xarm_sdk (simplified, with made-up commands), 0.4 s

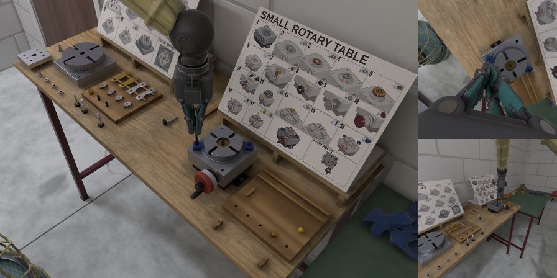R 656 -499 1042, 0 0 -100, 62 -78 0, 4. Base. Camera 181 -946 1650, 53 45 -71, 65 -76 0
arm.set_servo_cartesian([656.0, -498.7, 1042.3, 179.7, 0.1, 38.6])
arm.set_gripper_position(30)
base.move(0.0, 0.0, 0.0)

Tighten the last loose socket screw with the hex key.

arm.set_servo_cartesian([654.5, -494.7, 1041.9, 180.3, 0.2, 21.2])
arm.set_gripper_position(0)
